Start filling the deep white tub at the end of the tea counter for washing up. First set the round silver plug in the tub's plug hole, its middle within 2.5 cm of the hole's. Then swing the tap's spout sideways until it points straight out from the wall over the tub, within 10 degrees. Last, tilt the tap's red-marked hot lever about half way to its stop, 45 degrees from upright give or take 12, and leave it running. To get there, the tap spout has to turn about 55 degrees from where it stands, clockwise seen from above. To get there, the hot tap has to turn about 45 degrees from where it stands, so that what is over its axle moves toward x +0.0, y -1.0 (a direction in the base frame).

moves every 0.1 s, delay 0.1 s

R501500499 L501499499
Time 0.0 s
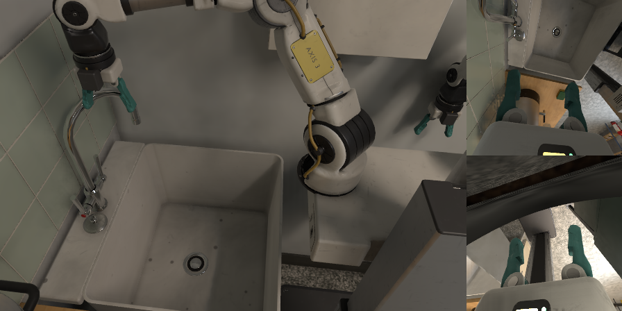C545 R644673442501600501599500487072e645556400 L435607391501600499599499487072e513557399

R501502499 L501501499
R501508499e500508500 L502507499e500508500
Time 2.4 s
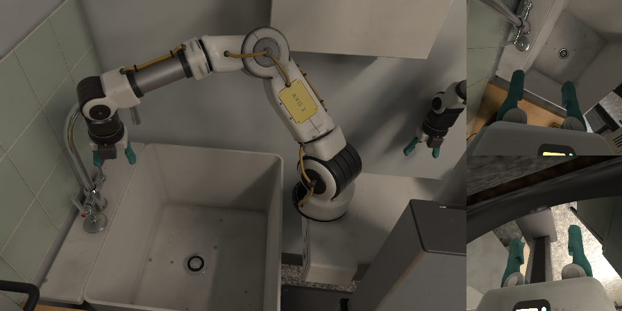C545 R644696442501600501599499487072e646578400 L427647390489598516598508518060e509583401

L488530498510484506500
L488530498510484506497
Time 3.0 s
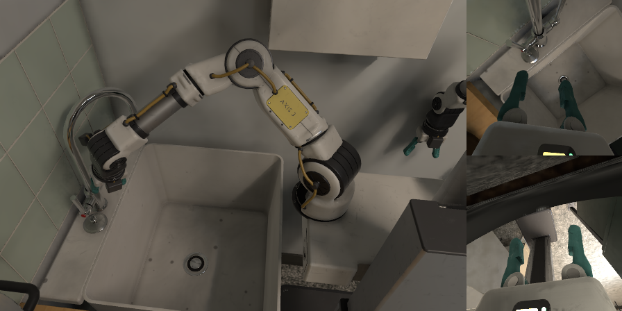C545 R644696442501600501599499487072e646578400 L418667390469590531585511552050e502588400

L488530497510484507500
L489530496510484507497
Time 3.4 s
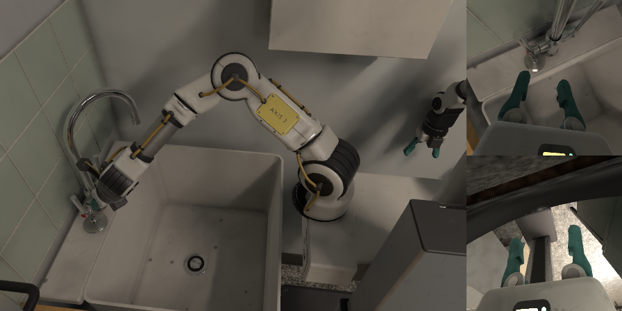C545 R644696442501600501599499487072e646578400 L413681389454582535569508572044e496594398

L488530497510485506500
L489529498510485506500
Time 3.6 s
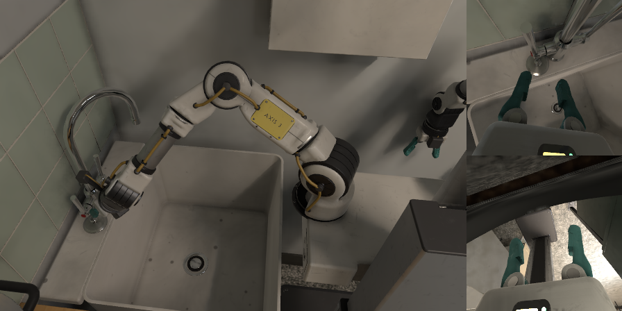C545 R644696442501600501599499487072e646578400 L410688388447577535560505580040e493597397

L492522498508488505500
L495514499505492504500
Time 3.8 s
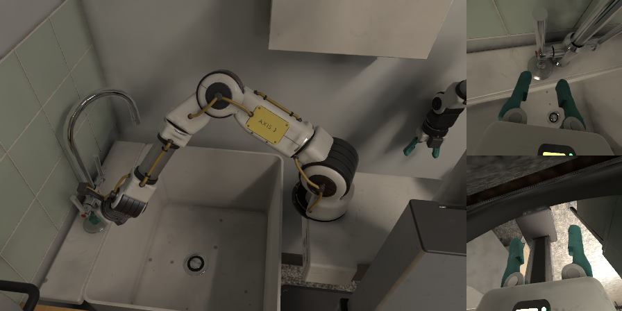C545 R644696442501600501599499487072e646578400 L407694388441573535551501586040e490602396

L498506499
L500501499501499501503
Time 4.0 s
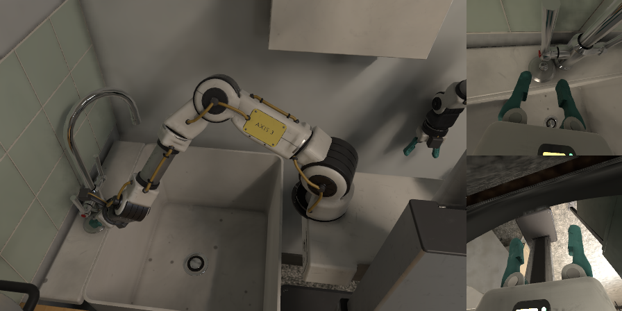C545 R644696442501600501599499487072e646578400 L406697388437570534547500588040e488605396

L500499499500500501503
L500499500500500501503
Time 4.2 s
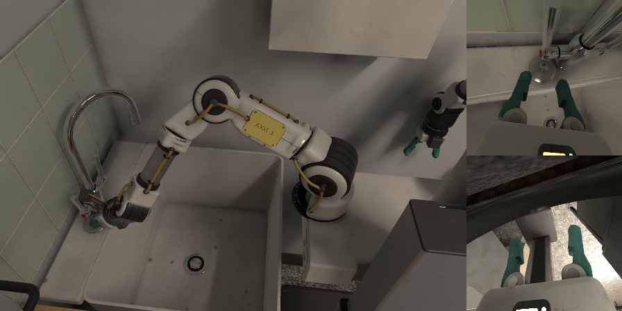C545 R644696442501600501599499487072e646578400 L406697387437570534547499588040e488605395

L501499500500500500497
hold
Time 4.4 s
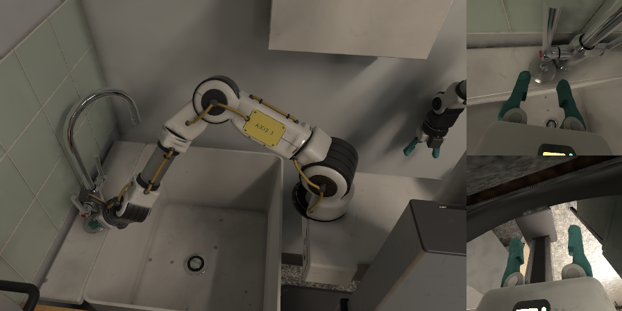C545 R644696442501600501599499487072e646578400 L406697388437570534547500588043e488605396

hold
hold
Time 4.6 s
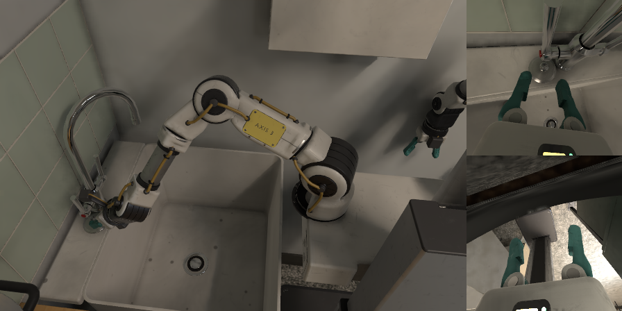C545 R644696442501600501599499487072e646578400 L406697388437570534547500588039e488605396

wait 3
L501498499
hold
L501498499
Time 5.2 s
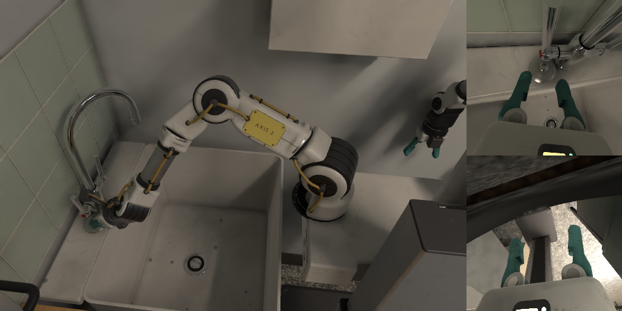C545 R644696442501600501599499487072e646578400 L406697388437570534547500588039e488605396

hold
hold
L497504502
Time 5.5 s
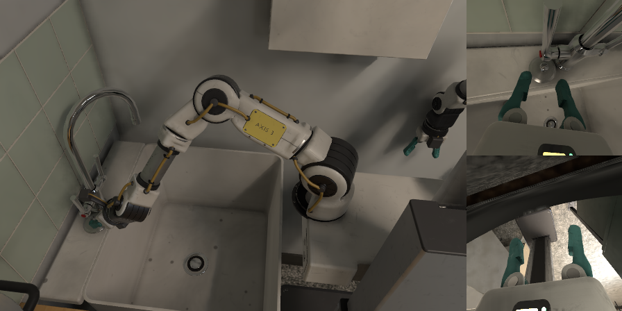C545 R644696442501600501599499487072e646578400 L406697388437570534547500588039e488605396

L492509504
L488512506
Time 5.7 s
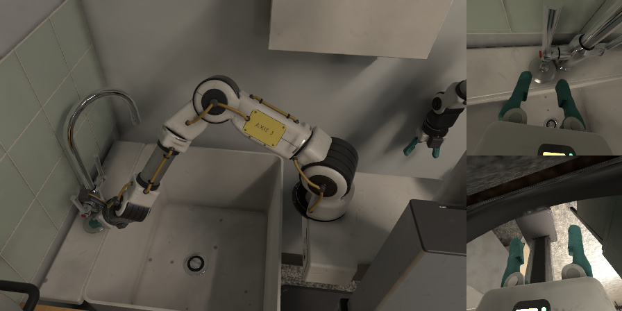C545 R644696442501600501599499487072e646578400 L405697388437570534547500588039e488606396

L486514508
L488513507
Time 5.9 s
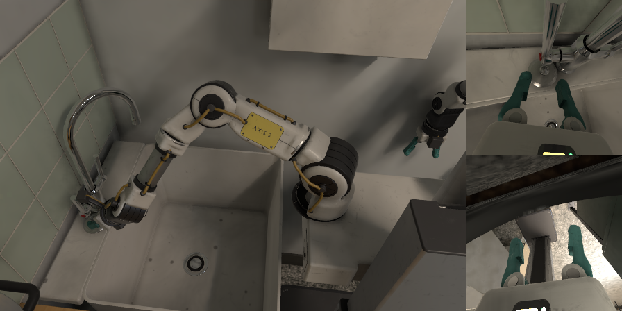C545 R644696442501600501599499487072e646578400 L402700389437570534547500588039e486609396

L490511505
L492509504
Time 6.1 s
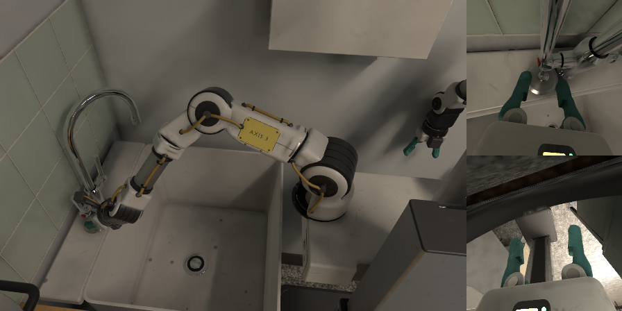C545 R644696442501600501599499487072e646578400 L399704391437570534547500588039e485613395

L493508504
L496504503
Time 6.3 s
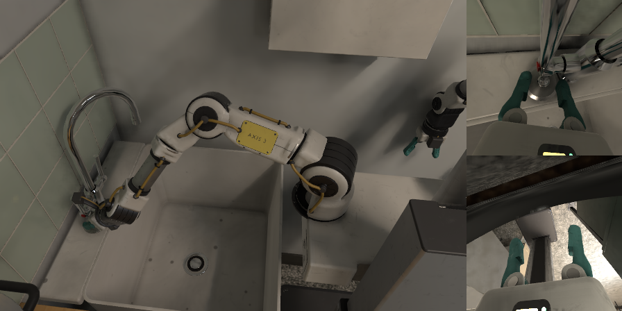C545 R644696442501600501599499487072e646578400 L397706392437570534547500588039e484616395

hold
hold
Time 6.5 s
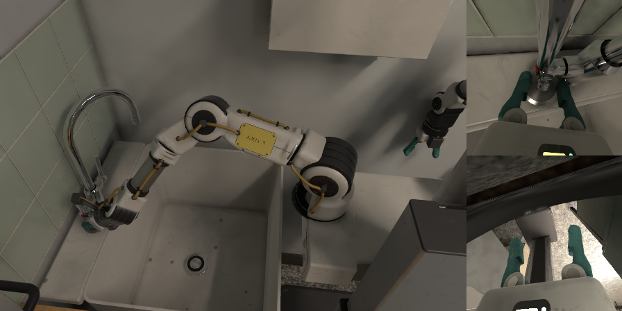C545 R644696442501600501599499487072e646578400 L396707393437570534547500588039e483618395

L501498499500500500461
hold
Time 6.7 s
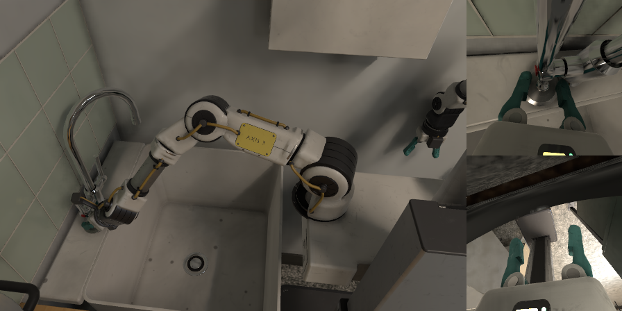C545 R644696442501600501599499487072e646578400 L396707393437570534547500588039e483618395

hold
hold
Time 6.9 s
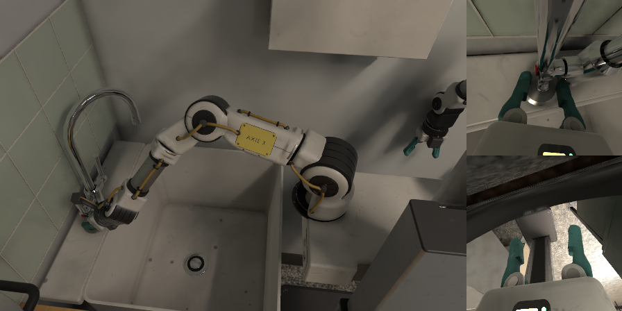C545 R644696442501600501599499487072e646578400 L396707393437570534547500588039e483618395

hold
hold
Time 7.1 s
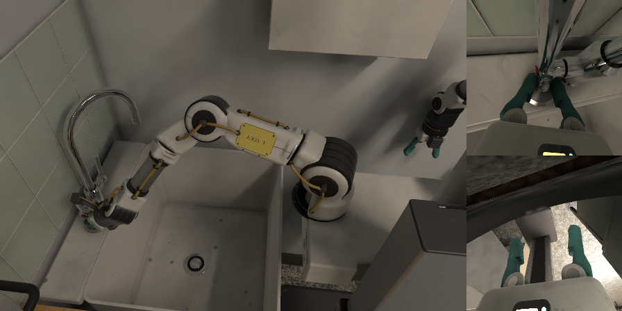C545 R644696442501600501599499487072e646578400 L396707393437570534547500588019e483618395

hold
hold
L506495497
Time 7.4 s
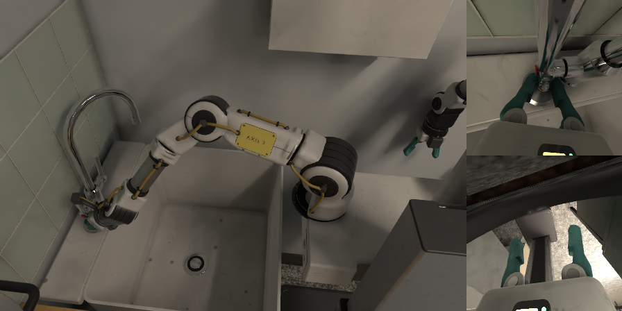C545 R644696442501600501599499487072e646578400 L396707393437570534547500588019e483618395

L513490495
L524488494
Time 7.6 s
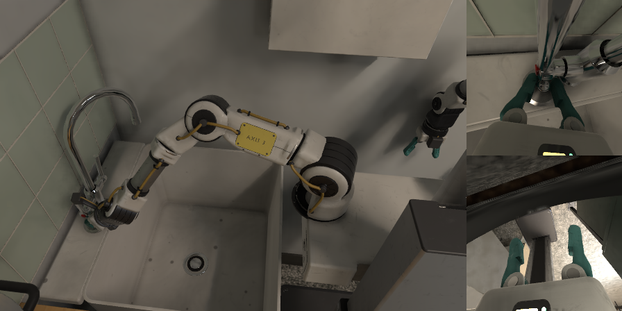C545 R644696442501600501599499487072e646578400 L397707393437570533547500588019e483617395

L534487495501499500500
L543488499501498500500
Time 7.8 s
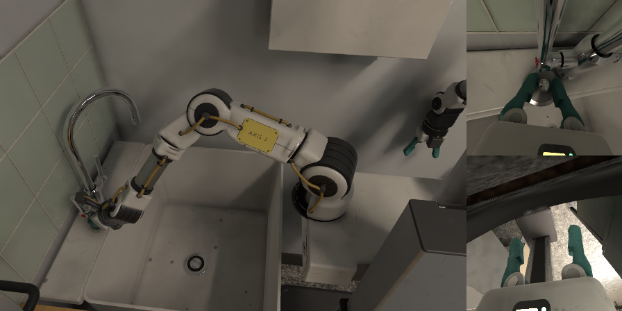C545 R644696442501600501599499487072e646578400 L401704391437570533547500589019e485612396

L550492503500498500500
L552501506500498500500
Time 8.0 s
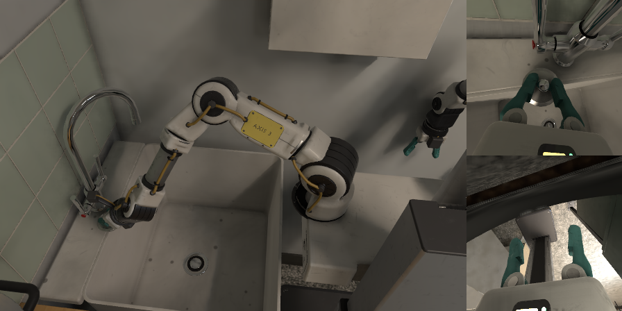C545 R644696442501600501599499487072e646578400 L410701391436569533545499589019e489606398

L550511508500497500500
L546523508500497499500
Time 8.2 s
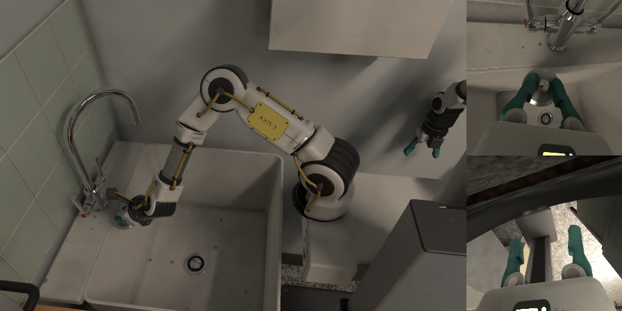C545 R644696442501600501599499487072e646578400 L422701392435569532544500590019e493602402

L541533507500497499500
L535540506500497500500
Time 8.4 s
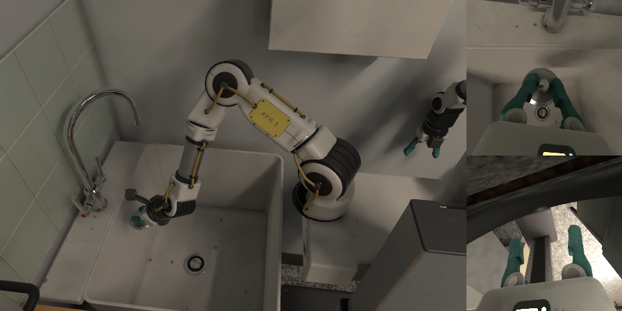C545 R644696442501600501599499487072e645578400 L431706394435570530541500591019e494602405

L530543505500497500500
L527544504500497500500
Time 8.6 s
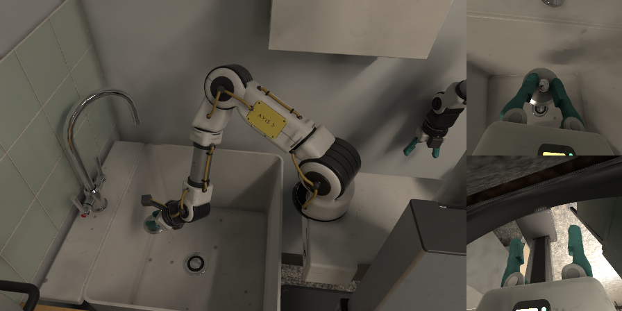C545 R644696442501600501599499487072e645578400 L439715395434570529539499592019e493609409

L526545504500497500500
L526545506500497500500
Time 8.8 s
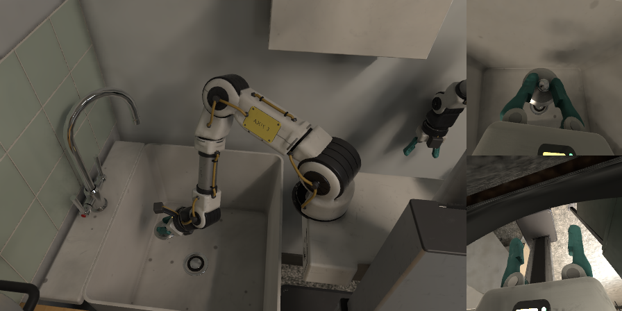C545 R644696442501600501599499487072e645578400 L445724396433570527537499593019e492618412

L525544507500497500500
L523543506500497500500
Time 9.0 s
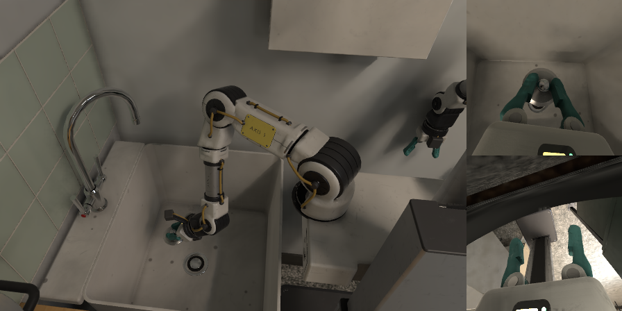C545 R644696442501600501599499487072e646578400 L450735398433569526535499594019e492627415

L520543504500497500500
L517543503
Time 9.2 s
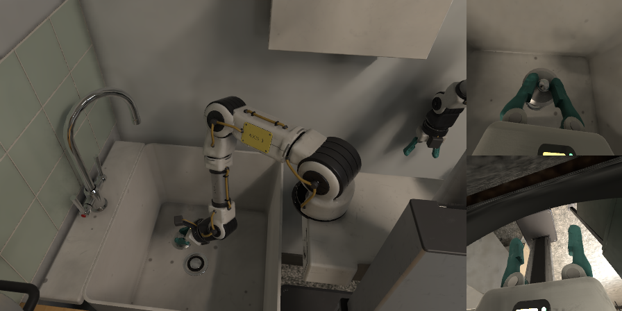C545 R644696442501600501599499487072e646578400 L455744399432569524533500594019e492636416

L513541503500499499500
L510539502500499499500
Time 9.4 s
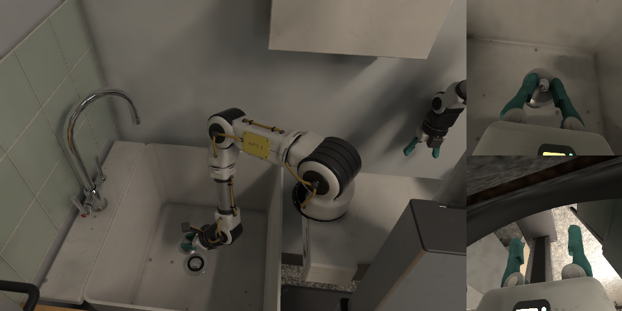C545 R644696442501600501599499487072e646578400 L458754400431569523531500595018e494645416

L508539501
L505537500
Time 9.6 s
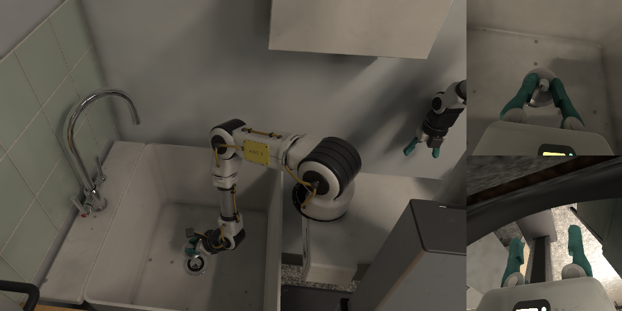C545 R644696442501600501599499487072e646578400 L460763400432569522531500595018e495653414

L502534499
L501526499
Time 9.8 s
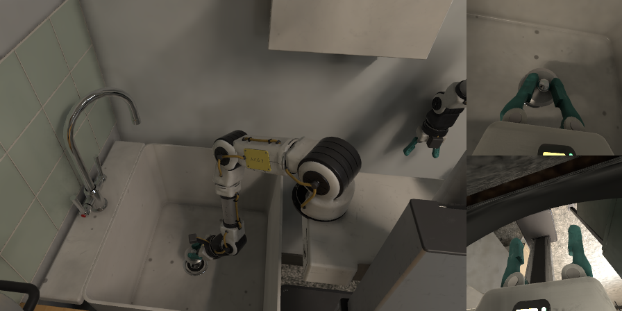C545 R644696442501600501599499487072e646578400 L461772401432569522530500595018e497661412

L501517499
L501508499
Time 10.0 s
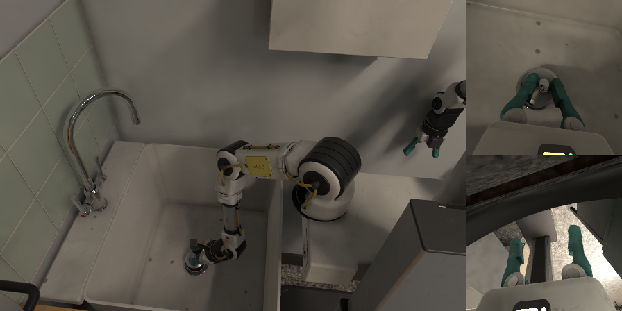C545 R644696442501600501599499487072e646578400 L461778401432570522530500595019e499667409

hold
hold
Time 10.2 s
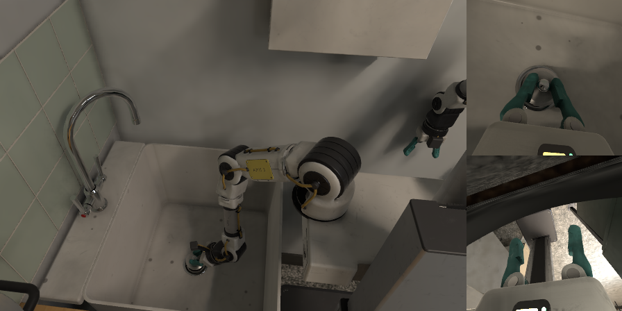C545 R644696442501600501599499487072e646578400 L461781400432570522530500595019e499669408

hold
hold
L500501500
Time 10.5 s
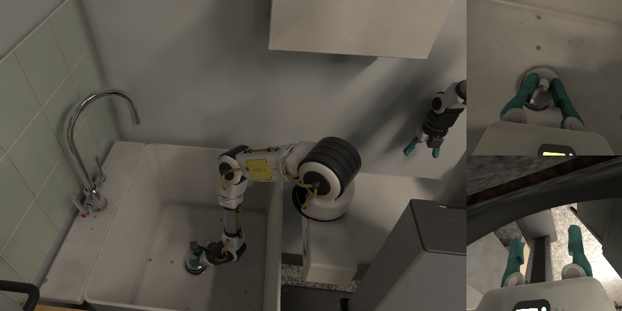C545 R644696442501600501599499487072e645578400 L461781400432570522530500595019e499669408

L500504499
L500505499
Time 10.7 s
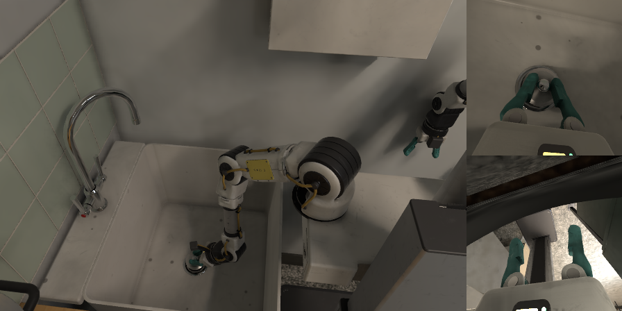C545 R644696442501600501599499487072e645578400 L461781401432570522531500595019e499669408

L500504499
L501504499
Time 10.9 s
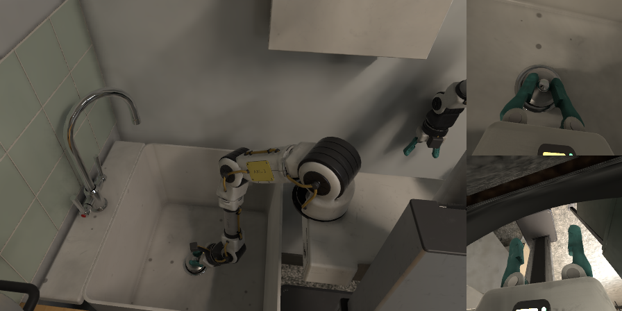C545 R644696442501600501599499487072e645578400 L461783401432570522531500595019e500671408

L500504499
L500504499
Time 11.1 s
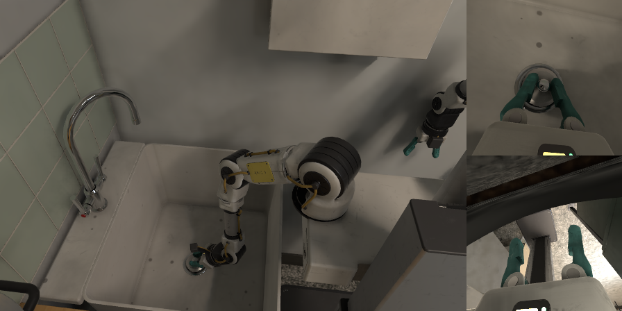C545 R644696442501600501599499487072e645578400 L461784400432570522531500595019e500672407

L500504499
L501499499
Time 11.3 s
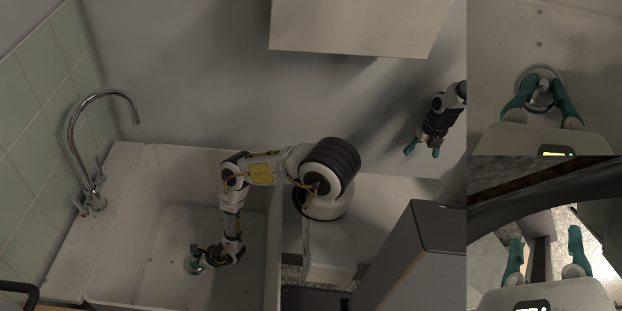C545 R644696442501600501599499487072e645578400 L461785400432570522531500595019e501673406

hold
hold
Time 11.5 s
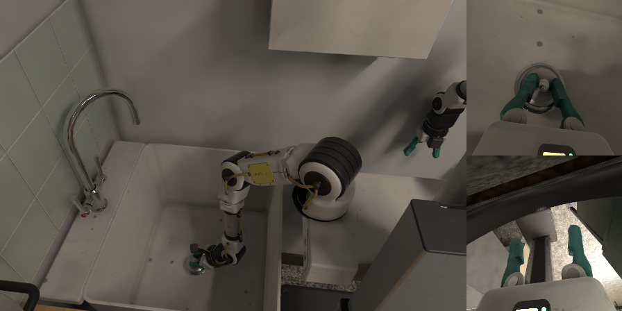C545 R644696442501600501599499487072e646578400 L461785400432570522531500595019e501673406

hold
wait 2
L500499499500500500521
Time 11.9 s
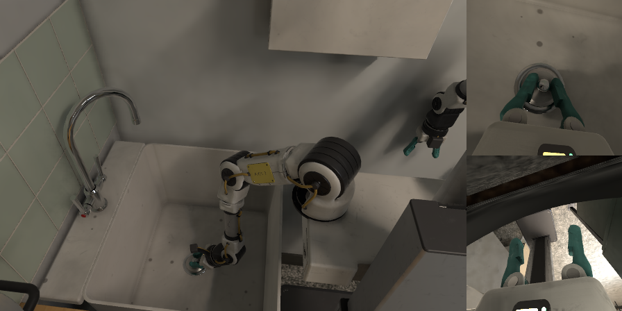C545 R644696442501600501599499487072e645578400 L461785400432570522531500595019e501673406

hold
hold
hold
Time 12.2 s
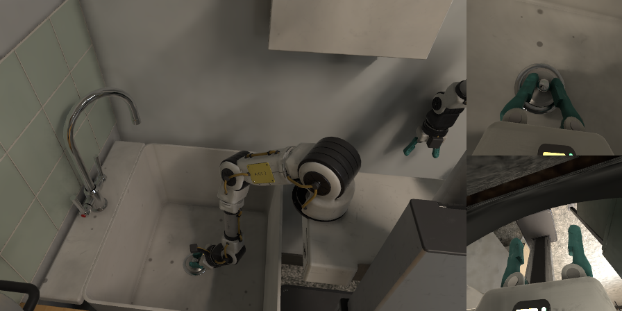C545 R644696442501600501599499487072e645578400 L461785400432570522531500595022e501673406

hold
hold
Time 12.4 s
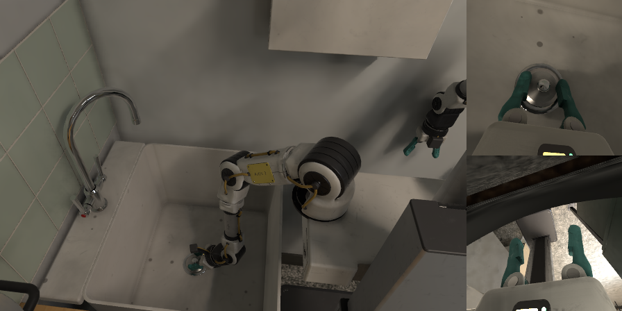C545 R644696442501600501599499487072e645578400 L461785400432570522531500595040e501673406

hold
L502493499
L502485499
